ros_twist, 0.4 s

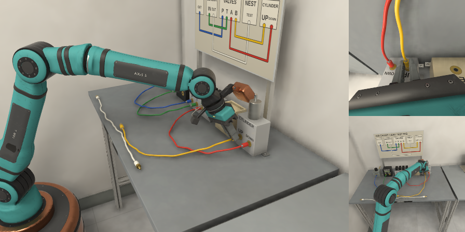R 838 -489 49, 42 -25 -87, 1 96 -27, 13. Camera 310 -1165 558, 37 81 -45, 90 -43 -4

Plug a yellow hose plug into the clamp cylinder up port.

twist: {linear: {x: 0.011, y: 0.000, z: -0.001}, angular: {x: 0.00, y: -0.06, z: 0.02}}
gripper: {position: 0.000}
